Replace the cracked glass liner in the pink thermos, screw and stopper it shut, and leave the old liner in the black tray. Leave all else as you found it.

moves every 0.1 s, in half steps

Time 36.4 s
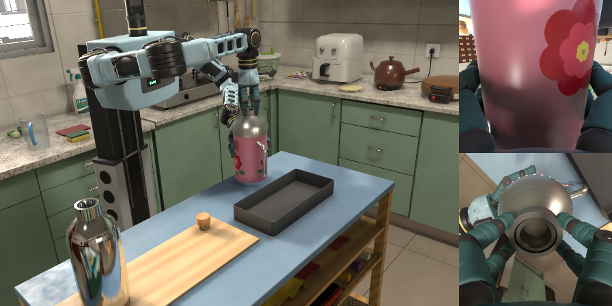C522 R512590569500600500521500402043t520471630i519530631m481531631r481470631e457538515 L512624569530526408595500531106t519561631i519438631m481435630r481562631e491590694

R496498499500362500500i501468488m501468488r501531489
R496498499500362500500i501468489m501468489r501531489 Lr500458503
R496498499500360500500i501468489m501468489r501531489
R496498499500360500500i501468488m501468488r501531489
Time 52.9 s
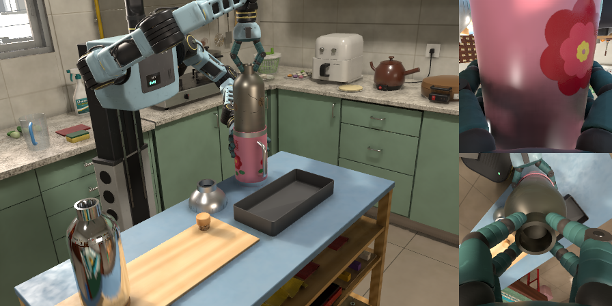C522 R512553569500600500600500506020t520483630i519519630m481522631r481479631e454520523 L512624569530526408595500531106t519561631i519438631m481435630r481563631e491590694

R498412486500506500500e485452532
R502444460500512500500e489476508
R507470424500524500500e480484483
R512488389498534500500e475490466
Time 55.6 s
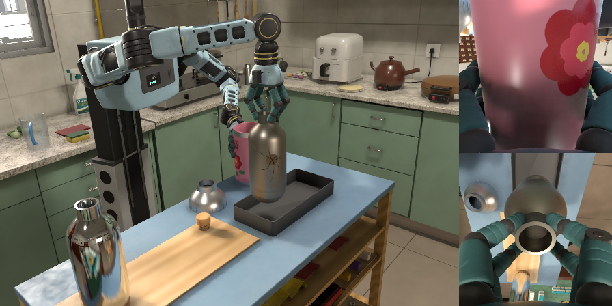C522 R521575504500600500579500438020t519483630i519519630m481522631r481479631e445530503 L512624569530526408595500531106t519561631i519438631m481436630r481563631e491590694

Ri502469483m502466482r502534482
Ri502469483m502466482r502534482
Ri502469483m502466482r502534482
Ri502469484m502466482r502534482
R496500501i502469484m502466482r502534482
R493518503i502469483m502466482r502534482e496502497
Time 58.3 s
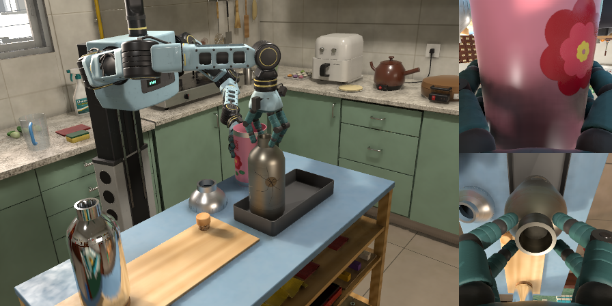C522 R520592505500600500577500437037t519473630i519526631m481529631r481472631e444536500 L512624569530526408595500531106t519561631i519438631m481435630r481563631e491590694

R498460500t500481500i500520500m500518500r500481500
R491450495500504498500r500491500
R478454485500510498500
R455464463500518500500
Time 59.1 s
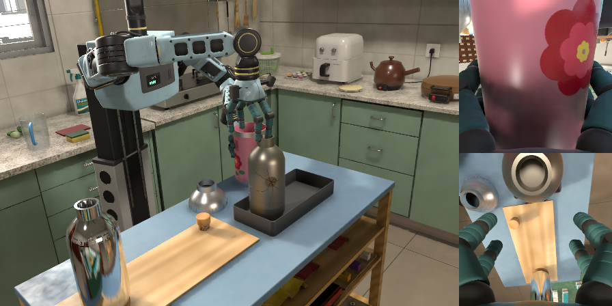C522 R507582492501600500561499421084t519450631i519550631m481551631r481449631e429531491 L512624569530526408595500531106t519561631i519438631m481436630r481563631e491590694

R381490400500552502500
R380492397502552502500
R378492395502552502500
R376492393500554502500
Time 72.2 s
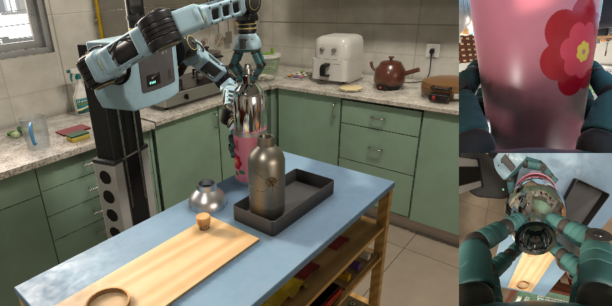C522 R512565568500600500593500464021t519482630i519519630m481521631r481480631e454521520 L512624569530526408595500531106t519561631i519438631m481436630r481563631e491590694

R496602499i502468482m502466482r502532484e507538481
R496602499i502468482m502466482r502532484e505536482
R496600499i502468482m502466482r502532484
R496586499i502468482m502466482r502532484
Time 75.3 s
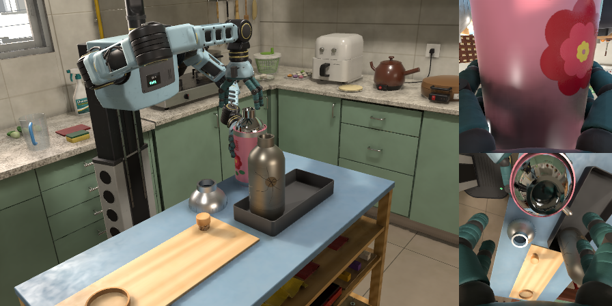C522 R503582559501600500592499462104t519440631i519560631m481561631r481440631e449528508 L512624569530526408595500531106t518561631i519438631m481436630r481563631e491590694

R391498387500496502500e391504401
R393516387e382514408
R398536394500496502500e382526420
R412566408e396540436
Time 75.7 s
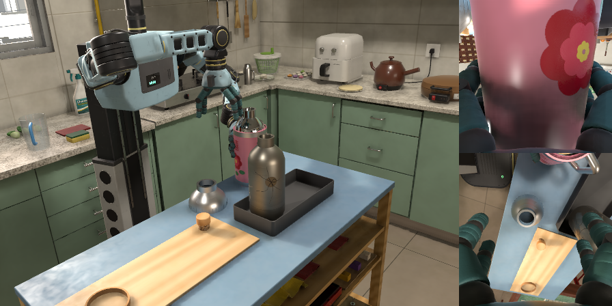C522 R488584543501600500593499463104t519440631i519560631m481561631r481440631e430530492 L512624569530526408595500531106t518561631i519438631m481436630r481563631e491590694

R426588423
R442608441
R456618457
R470622473
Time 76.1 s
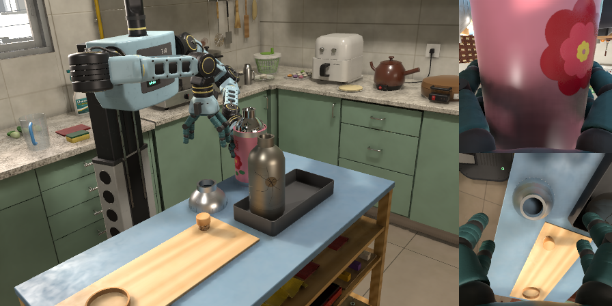C522 R478601531500600501593500464104t519440631i519560631m481561631r481440631e417539485 L512624569530526408595500531106t518561631i519438631m481436630r481563631e491590694

R480620483
R487606492498498500500
R492586497e508524499
R494554499e508512501
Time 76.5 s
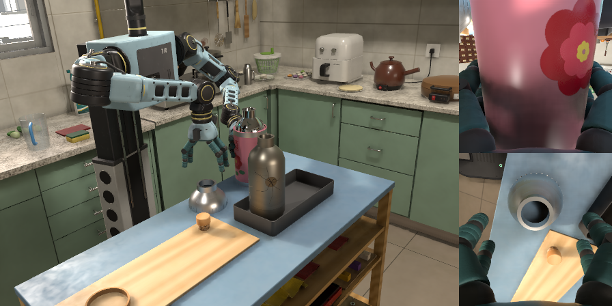C522 R476620529500600500594500465104t519440631i519560631m481561631r481440631e417546484 L512624569530526408595500531106t518561631i519438631m481436630r481563631e491590694

Re504506501
hold
R498500502
hold
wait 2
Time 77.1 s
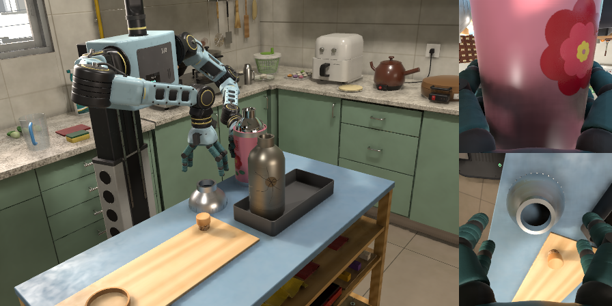C522 R476622529500600500594500465104t519440631i519560631m481561631r481440631e417547484 L512624569530526408595500531106t518561631i519438631m481436630r481563631e491590694

hold
R500498500
R502498502
hold
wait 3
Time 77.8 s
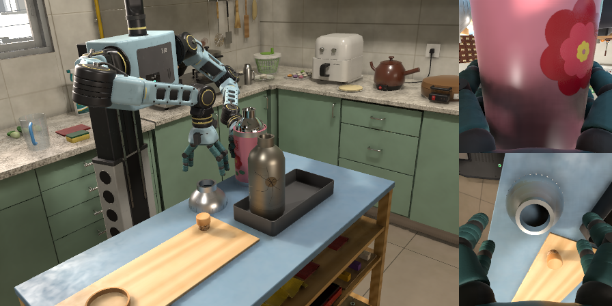C522 R476622529500600500594500465104t519440631i519560631m481561631r481440631e418547484 L512624569530526408595500531106t518561631i519438631m481436630r481563631e491590694

R496524497t500511500i500489500m500490500r500510500
R494550497t500512500i500487500m500489500r500511500
R494568497t500512500i500488500m500489500r500511500
R494568497t500512500i500488500m500490499r500510499
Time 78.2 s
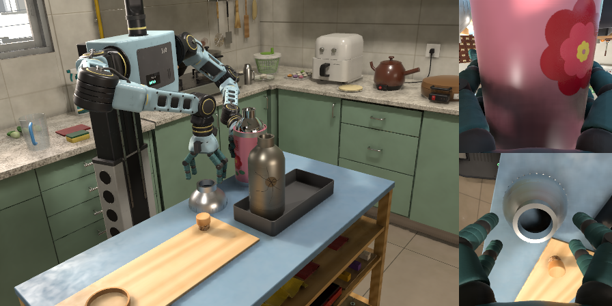C522 R476630529500600500594500465079t519453631i519548631m481550631r481450631e419549484 L512624569530526408595500531106t518561631i519438631m481436630r481563631e491590694

R496552499t500512500i500488500m500489500r500511500
R496534499t500512500i500488500m500489500r500511500
Rt500512500i500488500m500488500r500512500
Rt500510500i500488500m500489500r500511500
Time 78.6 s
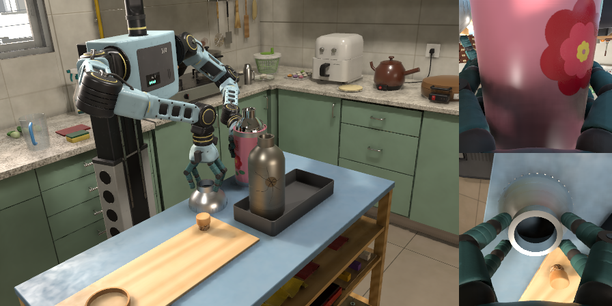C522 R476636528500600500594500465054t519466631i519536631m481539631r481461631e420552485 L512624569530526408595500531106t518561631i519438631m481436630r481563631e491590694

Rt500505500i500495500m500489500r500511500
Rt500504499i500494499m500495499r500505499
Rt500513496i500481495m500482496r500517496
Rt500521493i500468489m500469490r500530490
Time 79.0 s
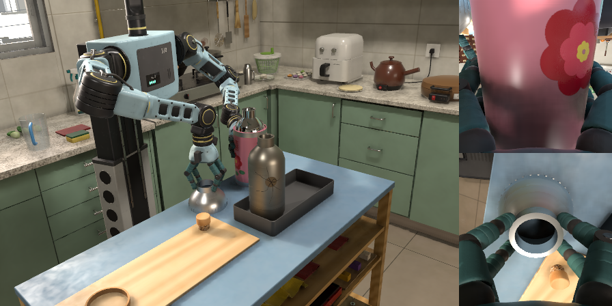C522 R475636528500600500594500465045t519471631i519531631m481533631r481468631e420552485 L512624569530526408595500531106t518561631i519438631m481436630r481563631e491590694

Rt500523492i500465487m500465488r500533488
hold
R498484502t499520493m500467488r500530489
R498456502t499520494i500467488r500530490
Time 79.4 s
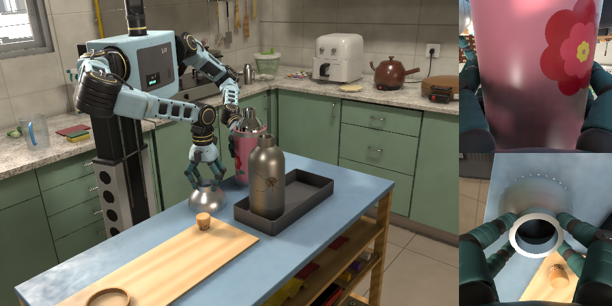C522 R475635528500600500594500465042t519472630i519530631m481532631r481470630e419552485 L512624569530526408595500531106t518561631i519438631m481436630r481563631e491590694

R500422502t499519494m500468489r500529490
R500392502e482454495
R503372507500498500500
R505360509500494500500 Lt501467503i500538503
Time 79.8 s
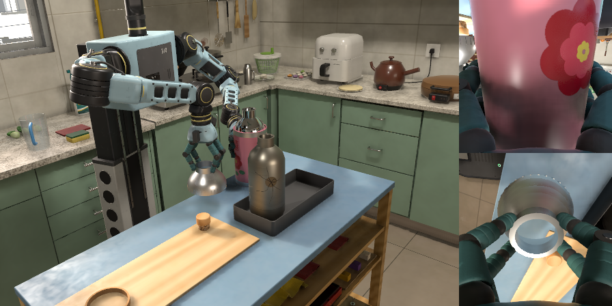C522 R476617529501600500594499465042t519472630i519530631m481532631r481470630e416546484 L512624569530526408595500531106t518561631i519438631m481436630r481563631e491590694

R510356514500492502500
R515352518500488502500
R522352528500484502500e528440518
R529354537500478502500e539438524
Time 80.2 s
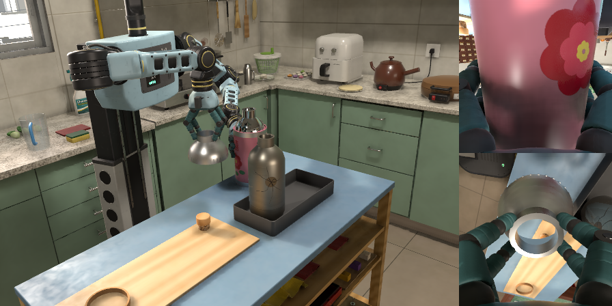C522 R479593532500600500596499472042t519472630i519530631m481532631r481470630e417537485 L512624569530526408595500531106t519561631i519438631m481436630r481563631e491590694

R541360550500470502500e558438535
R555372565500460500500e576442548
R571394581500450500500e594448562
R585424597500440500500e606460576
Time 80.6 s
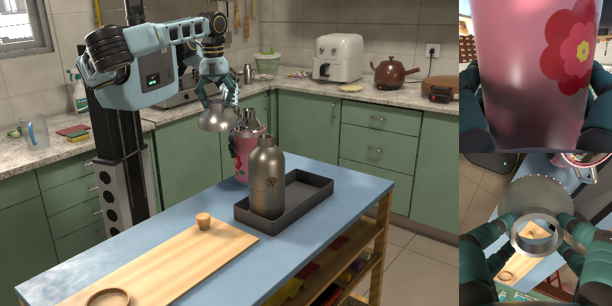C522 R488573542500600500600500495042t519472630i519530631m481532631r481470630e428527492 L512624569530526408595500531106t519561631i519438631m481436630r481563631e491590694

R595450609500434500500e614474589
R600470616500430500500e614486602
R597484611502432498500e602496604
R584494601502438498500
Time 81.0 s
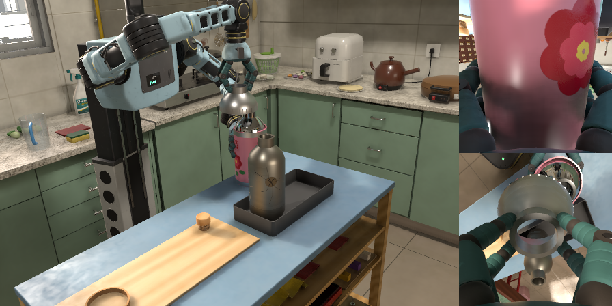C522 R503568558499600499596501528042t519472630i519530631m481532631r481470630e447524508 L512624569530526408595500531106t519561631i519438631m481436630r481563631e491590694

R564514576500452498500
R538538546500470498500
R517562521
R503580507
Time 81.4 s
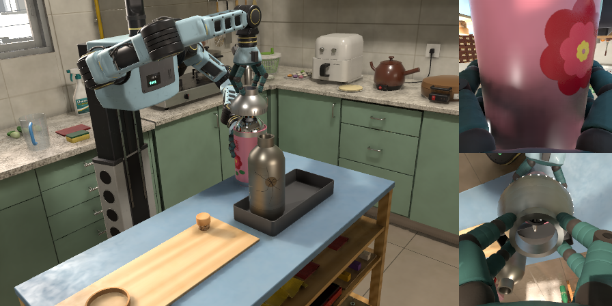C522 R512575568499600500587501548042t519472630i519530631m481532631r481470630e455527518 L512624569530526408595500531106t519561631i519438631m481436630r481563631e491590694

R498576502
R496558501
R498534500
hold
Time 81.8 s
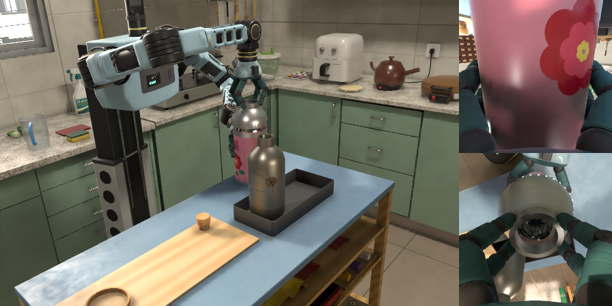C522 R512584569499600500587501549042t519472630i519530631m481532631r481470630e456531516 L512624569530526408595500531106t519561631i519438631m481436630r481563631e491590694

R498504500500500498500
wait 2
R496498499
hold
R496504499
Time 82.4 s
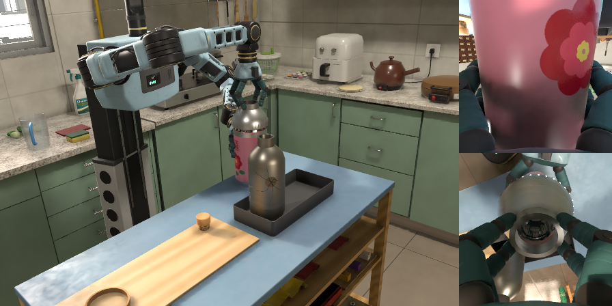C522 R512585569500600500587500549042t519472630i519530631m481532631r481470630e456532516 L512624569530526408595500531106t519561631i519438631m481436630r481563631e491590694

R496508499500502500500
R498510500500514500500
R498508500500526500500
R496506499500536500500
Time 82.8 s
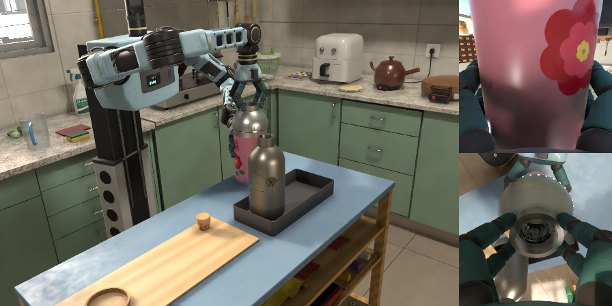C522 R512586569500600500591500541042t519472630i519530631m481532631r481470630e456532516 L512624569530526408595500531106t519561631i519438631m481436630r481563631e491590694

R496506499500540500500
R496506499500542500500
R498506500500542500500
R498504500500542500500
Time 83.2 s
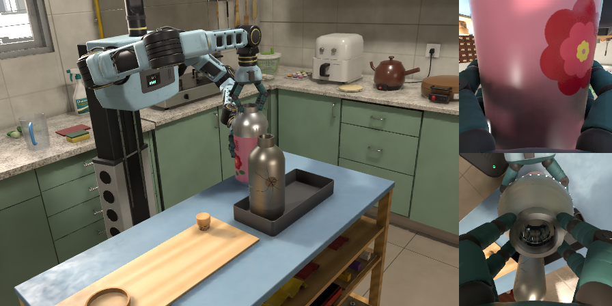C522 R512588569500600500598500518042t519472630i519530631m481532631r481470630e456532516 L512624569530526408595500531106t519561631i519438631m481436630r481563631e491590694

R496504499500542500500
R496504499500542498500e500492502
R496506499500542498500
R496506499500542498500
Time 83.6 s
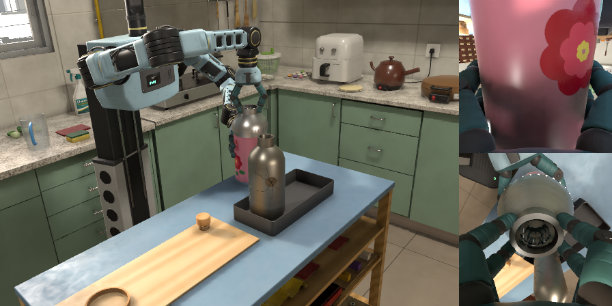C522 R512589569500600500600500493042t519472630i519530631m481532631r481470630e456531516 L512624569530526408595500531106t519561631i519438631m481436630r481563631e491590694

R496506499500540500500
R496504499500528500500
hold
Rt499519495i501467487m501468488r501529490
